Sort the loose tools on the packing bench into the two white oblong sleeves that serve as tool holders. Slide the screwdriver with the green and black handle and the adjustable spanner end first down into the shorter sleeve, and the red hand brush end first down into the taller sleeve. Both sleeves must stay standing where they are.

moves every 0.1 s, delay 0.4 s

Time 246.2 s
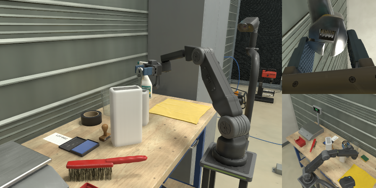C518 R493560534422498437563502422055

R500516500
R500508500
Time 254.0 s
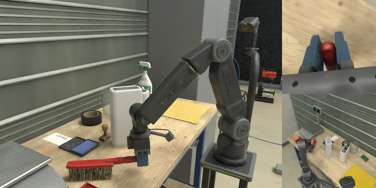C518 R497620423507600500508500400022

R490450506483520503500
R490451506483520503500
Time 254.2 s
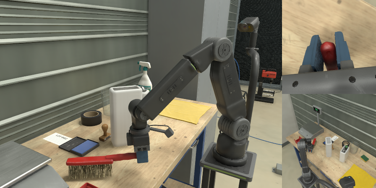C518 R497615423508600499505498400022

R490452506483519504500
R489452507483519504500
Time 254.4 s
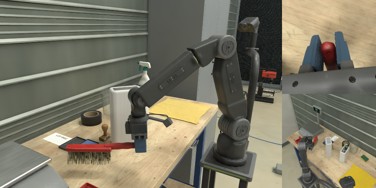C518 R495605424506599491494491401022

R490452507483519504500
R491451508482519504500
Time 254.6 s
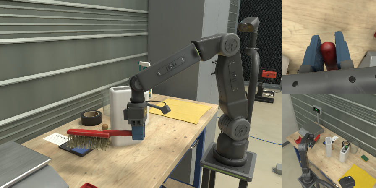C518 R493594425503597478480479404022

R492451510482519503500
R493450512482519503500
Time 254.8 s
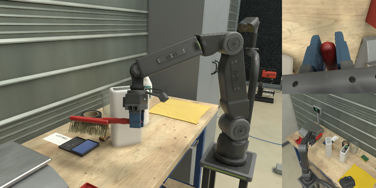C518 R491584426497594466467467412022

R494450513482519503500
R494451514482519503500
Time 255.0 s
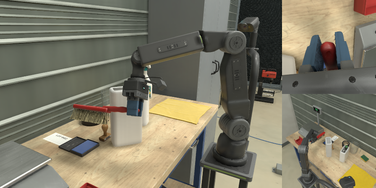C518 R489574428490589455456455422022

R494452516482518502500
R494452518482518502500
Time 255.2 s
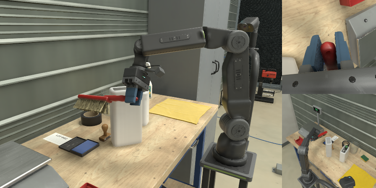C518 R487564430482582445447445436022

R495452520482518502500
R496453522482518502500
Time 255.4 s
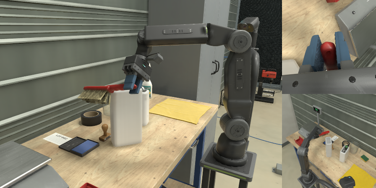C518 R487556432475576440441439448022

R496455523481517502500
R497456524480517502500
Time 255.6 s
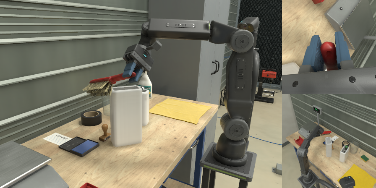C518 R485543436463564433434431470022

R498458526480517502500
R499460527480516501500
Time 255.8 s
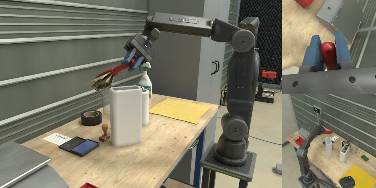C518 R484533440454555430432428488022

R499463527480515501500
R499467527480515500500
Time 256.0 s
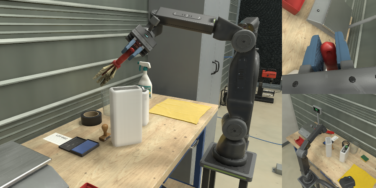C518 R483524445445545430432427508022

R499472528479515500500
R499477528478514499500
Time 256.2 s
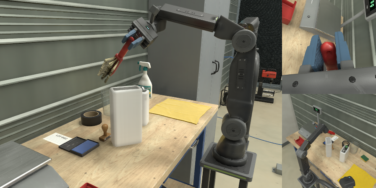C518 R483515450436533431434430527022

R499482527478513498500
R498486527478513497500
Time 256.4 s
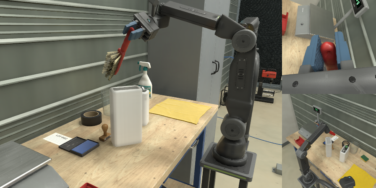C518 R483507456428523434438435545022

R498492526478512496500
R498497525479512496500
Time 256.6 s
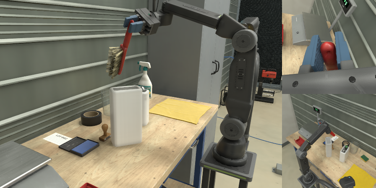C518 R483501462422514439443444561022

R499501523481511496500
R500502520483509497500
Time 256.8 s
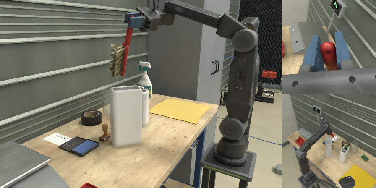C518 R482497467416506445449456574022

R501502516487506498500
R501502511491504499500
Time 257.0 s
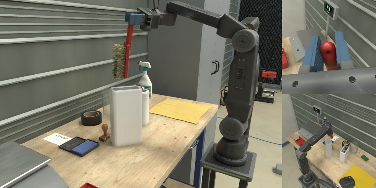C518 R482495473412500453455471584022

R500502507495503499500
hold
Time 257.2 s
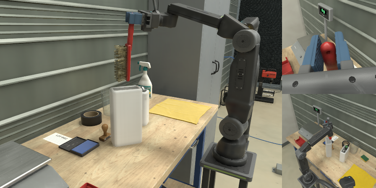C518 R482495478408496460461485591022

hold
R500499500
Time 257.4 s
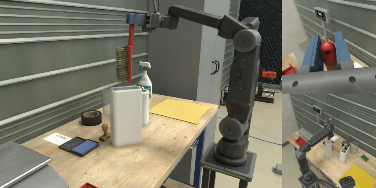C518 R482496482407494465465496594022

hold
R500501500
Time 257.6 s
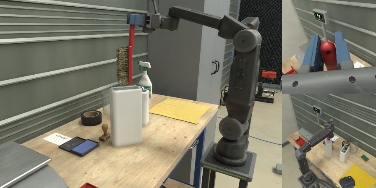C518 R482496483406493468467500595022

R500506500
R501511501500500499500
R501514501
R500516500
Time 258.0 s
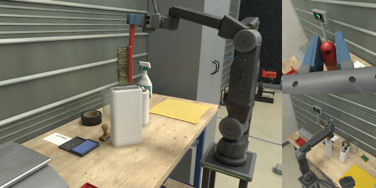C518 R482496483406493468468500595022

R500517500
R500519500
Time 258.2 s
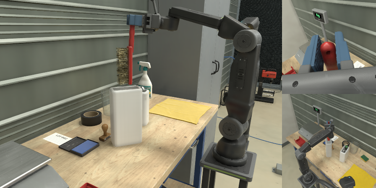C518 R482497483406493468468500595022

R500526500
R500533500
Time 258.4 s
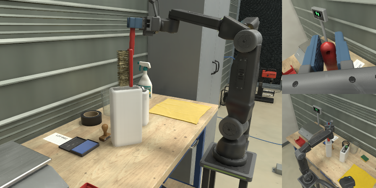C518 R482500484405494468468500595022

R500539500
R500541500
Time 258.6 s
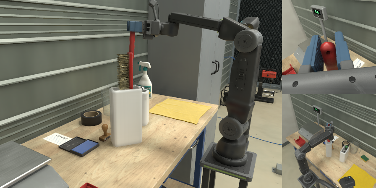C518 R482504484405494468468500595022

R500543500
R500543500
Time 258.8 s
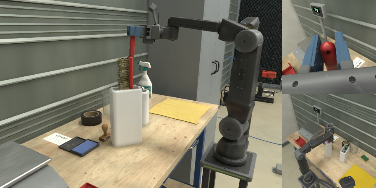C518 R482509484405494468468500595022

R500543500
R500542500
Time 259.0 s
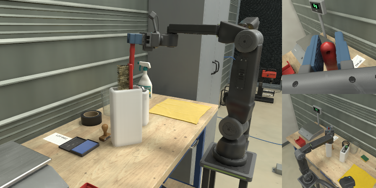C518 R482517484405494468468500595022

R500543500
R500542500
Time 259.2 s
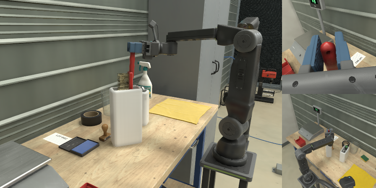C518 R482526484405494468468500595022

R500538500
R500533500
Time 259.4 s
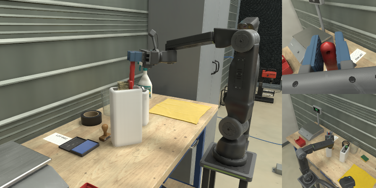C518 R482533484405494468468500595022

R500525500
R500516500
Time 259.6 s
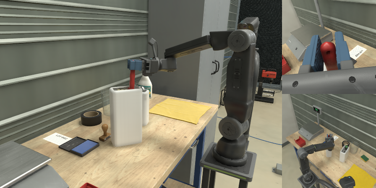C518 R482544484405494468468500595022

R500507500
hold
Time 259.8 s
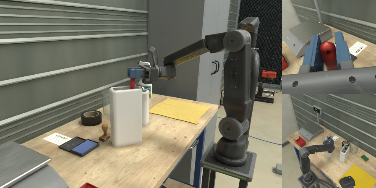C518 R482552484405494468468500595022

R500500500
hold
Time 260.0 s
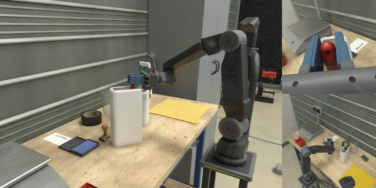C518 R482558484405494468468500595022

R500500500
R500500500500500500515
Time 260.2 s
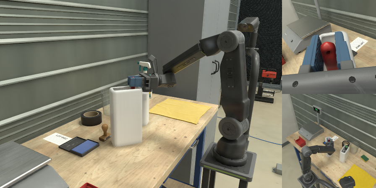C518 R482560484405494468468500595022

R500500500500500500510
hold
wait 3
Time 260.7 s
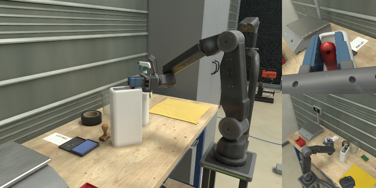C518 R482560484405494468468500595022

R503498501
R508492502
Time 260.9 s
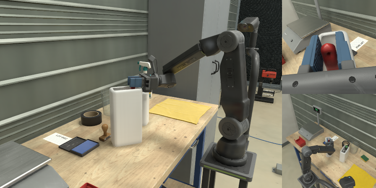C518 R482560484405494468468500595028

R515484505
R521476507
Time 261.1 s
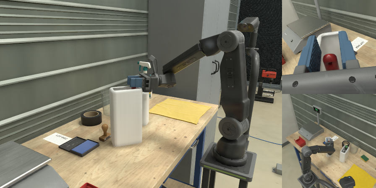C518 R482560484405494468468500595032

R526469509
R530465510
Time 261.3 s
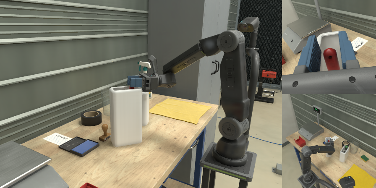C518 R482560484405494468468500595032

R527469510
R520477507
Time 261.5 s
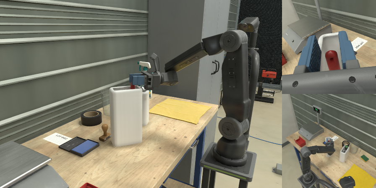C518 R485557485405494468468500595032

R511486504
R505494501
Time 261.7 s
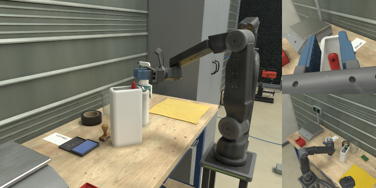C518 R491550487405494468468500595032

R501499500
hold
